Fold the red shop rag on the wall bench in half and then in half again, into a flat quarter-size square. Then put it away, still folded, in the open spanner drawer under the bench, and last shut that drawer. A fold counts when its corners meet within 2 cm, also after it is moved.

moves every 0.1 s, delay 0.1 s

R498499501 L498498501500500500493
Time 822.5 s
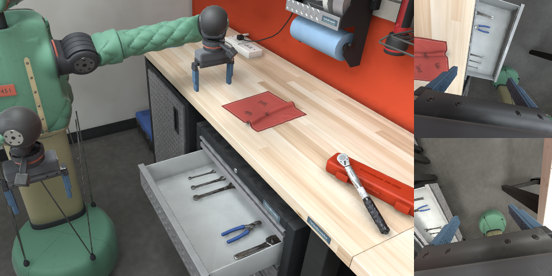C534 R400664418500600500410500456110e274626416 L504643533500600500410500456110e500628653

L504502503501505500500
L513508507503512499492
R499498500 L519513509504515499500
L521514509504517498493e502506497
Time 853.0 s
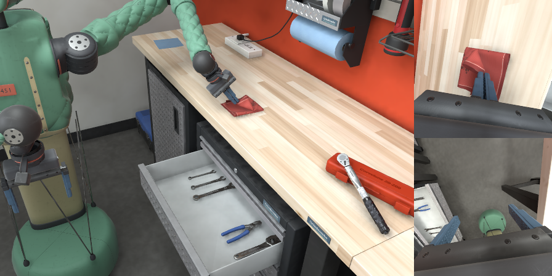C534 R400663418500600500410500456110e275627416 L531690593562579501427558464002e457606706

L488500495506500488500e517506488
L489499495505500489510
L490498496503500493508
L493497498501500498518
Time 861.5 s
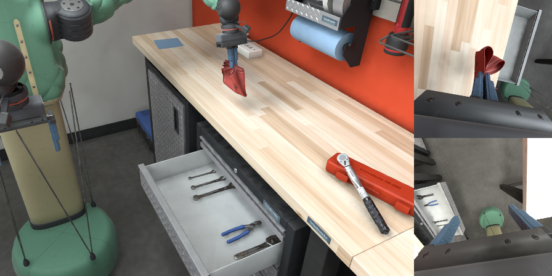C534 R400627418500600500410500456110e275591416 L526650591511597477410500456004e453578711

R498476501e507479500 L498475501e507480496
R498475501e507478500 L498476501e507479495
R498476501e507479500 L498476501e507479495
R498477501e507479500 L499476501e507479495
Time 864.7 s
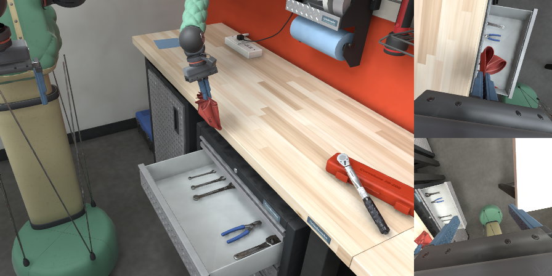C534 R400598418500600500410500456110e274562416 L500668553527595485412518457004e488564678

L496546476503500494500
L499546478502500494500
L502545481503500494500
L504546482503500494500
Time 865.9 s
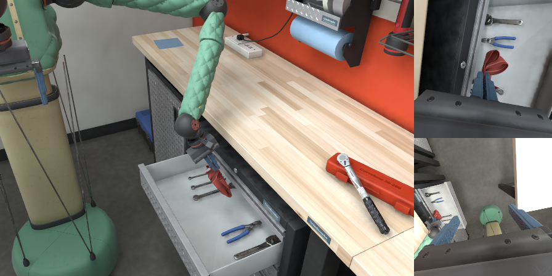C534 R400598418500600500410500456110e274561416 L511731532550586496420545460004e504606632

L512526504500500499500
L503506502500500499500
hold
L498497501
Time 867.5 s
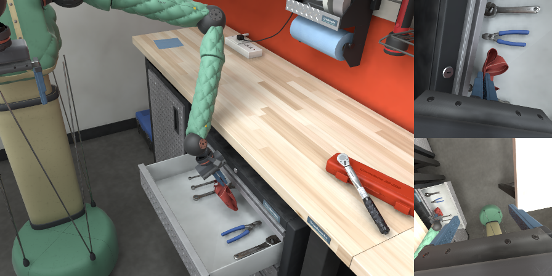C534 R400598418500600500410500456110e274561416 L518752534552586497421547460004e503615625

L483520492
L479517491500500499500
L478515490
L477516490501500499500
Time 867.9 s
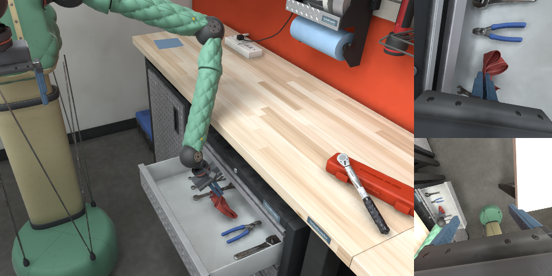C534 R400598418500600500410500456110e274561416 L513762531553585497421547460004e501624619

L478517490e493521476
L480518490500500499500
L480518490500500499500
L480520492501501499500
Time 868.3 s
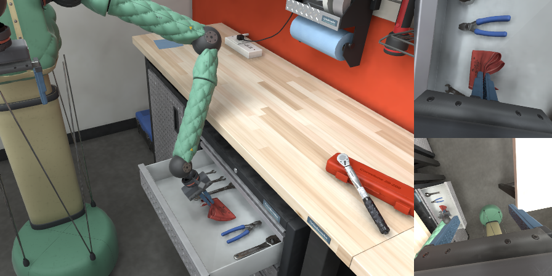C534 R400598418500600500410500456110e274561416 L504770527553584498422548461004e498632612

L482521492
L484520493500500499500
L490512496
hold
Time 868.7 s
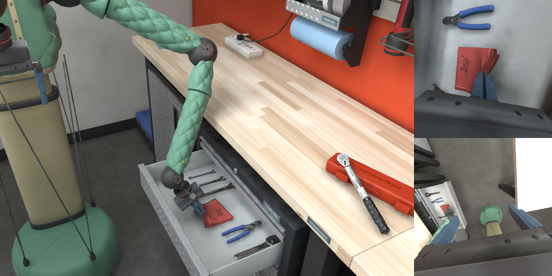C534 R400598418500600500410500456110e274561416 L496780523554584498422550462004e494641606

hold
hold
L497497500500500500510
L495496499500500499516
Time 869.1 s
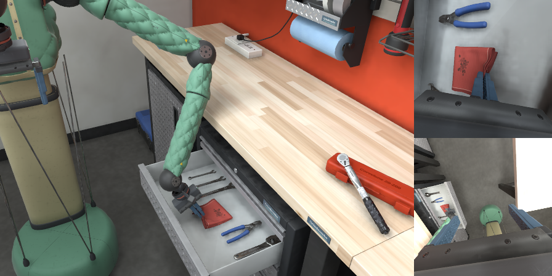C534 R400598418500600500410500456110e274561416 L495781523554584498422550461004e493642605

L495496498
L494494497500500500500
L493482497e504494495
L492469497e508487499
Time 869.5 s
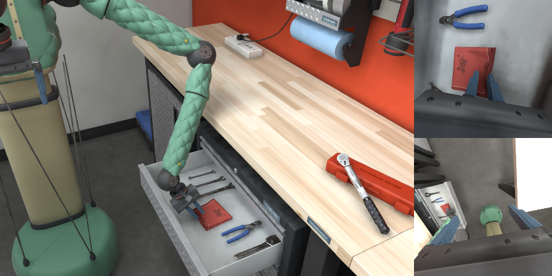C534 R400598418500600500410500456110e274561416 L493779522555584498422550461020e493642605

L493459497e509483504
L495459499e508482506
L497472499
hold
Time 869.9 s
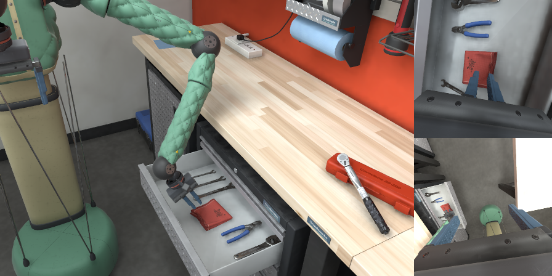C534 R400598418500600500410500456110e274561416 L491763520555584498422550461020e497633608

L498498500
hold
L499496497500500500497
L501484484
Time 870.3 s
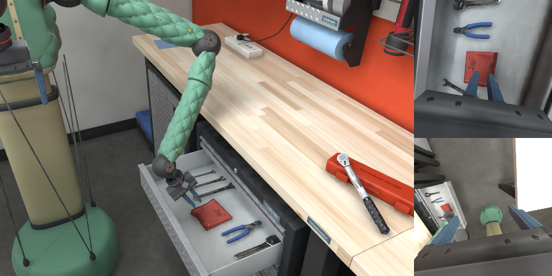C534 R400598418500600500410500456110e275561416 L491763520555584498422550461020e498632609

L502471469
L498466461502499498496
L491469459504498497496
L485473458506497494500e494510453
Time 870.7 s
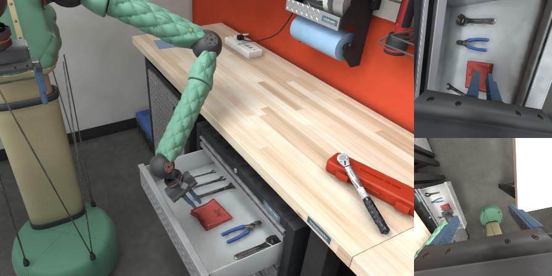C534 R400598418500600500410500456110e274561416 L491752507556583500423552462012e498631604

L479477459508496492497e489514445
L472484460509496491500e483520441
L468491462509496491500e477523439
L465501465508496491500e470527438
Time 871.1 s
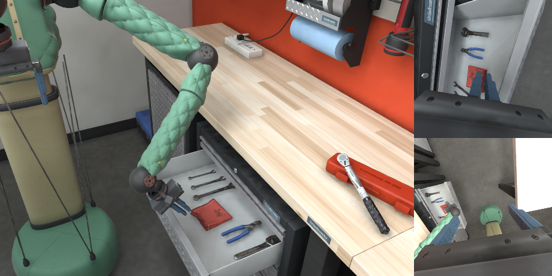C534 R400598418500600500410500456110e275561416 L481744489564575513432564465009e494636583

L464511469508496492500e464530439
L466524473509496492500e458533442
L471534478509496491497e453535446
L481543487509496491500e450535453
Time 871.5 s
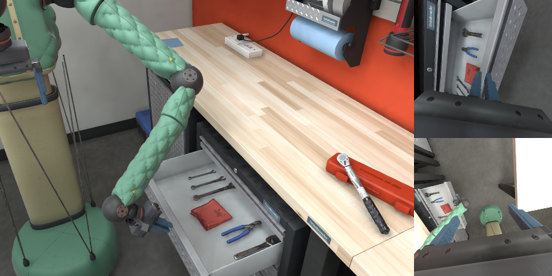C534 R400598418500600500410500456110e275561416 L467752476572564526443576470009e481648560

L493545496508496492491e453532464
L510541505506497493500
L521533512505498495500
L518517510503499497500
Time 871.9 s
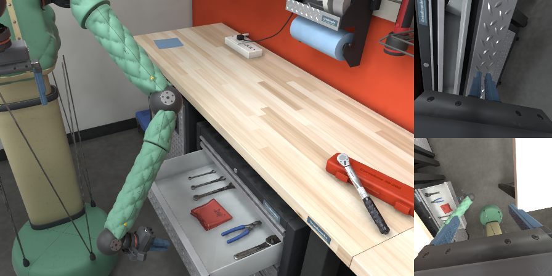C534 R400598418500600500410500456110e275561416 L467771475577551537454586477009e463661546

L506505505
hold
L499498500
hold
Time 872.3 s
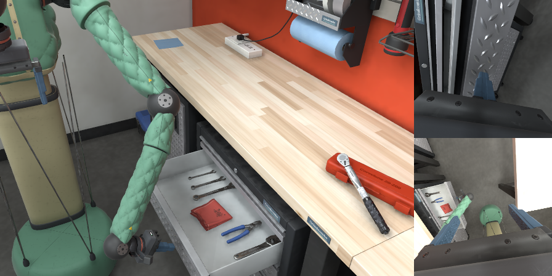C534 R400598418500600500410500456110e275561416 L470774476578550539456587478000e460663545

hold
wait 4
L500498501
hold
hold
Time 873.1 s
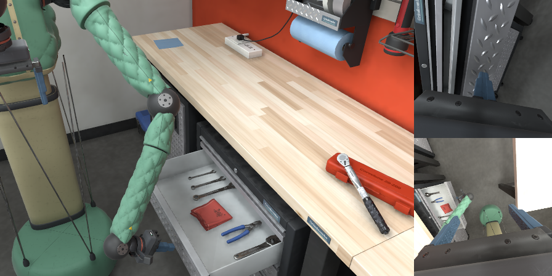C534 R400598418500600500410500456110e275561416 L470774476578550539455587478000e460663545

hold
L508498505
L517498510
L523499514
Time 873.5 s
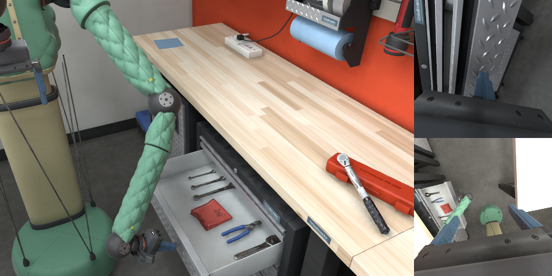C534 R400598418500600500410500456110e275561416 L472774478578550539456587478000e461663546

L526499515e507496505
L533499518e510494507
L536499519e510495509
L536499520e509495510
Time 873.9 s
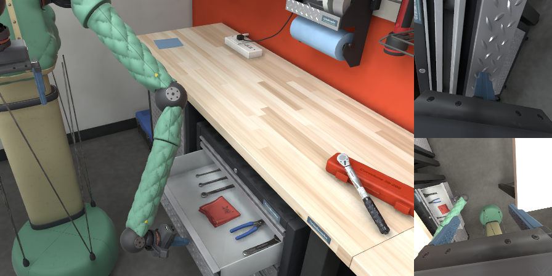C534 R400598418500600500410500456110e275561416 L484774483578550538455587478000e467660551

L536499520
L536498520
L535498520
L535498519
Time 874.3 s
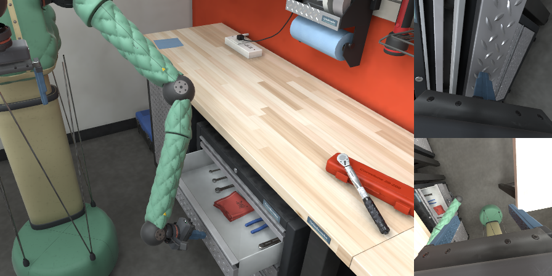C534 R400598418500600500410500456110e275561416 L500774491578550538455587478000e473657558

L535498519e506496506
L536498520e506495505
L535498520e504497505
L536498520e503498506
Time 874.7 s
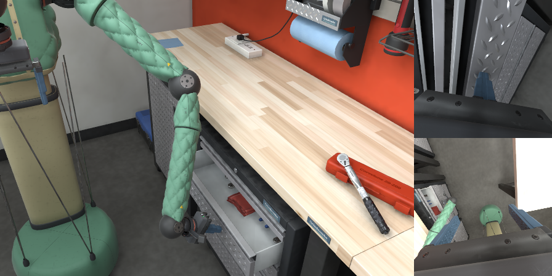C534 R400598418500600500410500456110e275561416 L514774498578550538455586478000e478653564

L536498520e502499505
L536498520e502499504
L535498520e501500503
L528498517e499501501
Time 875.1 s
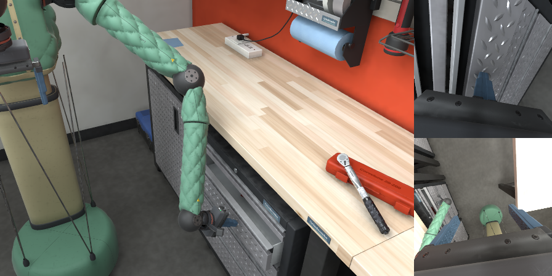C534 R400598418500600500410500456110e275561416 L530774506578550538455587478000e482651569

L522497514
L515497510
L511497507
L505497504
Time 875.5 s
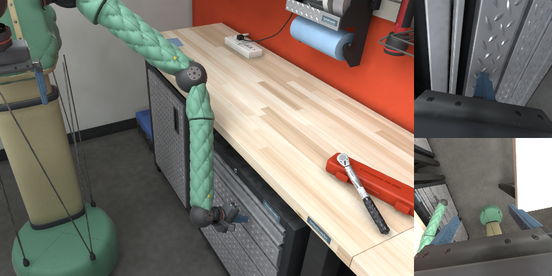C534 R400598418500600500410500456110e275561416 L539774511578550538455587478000e484649572

L500498502
hold
hold
hold
hold
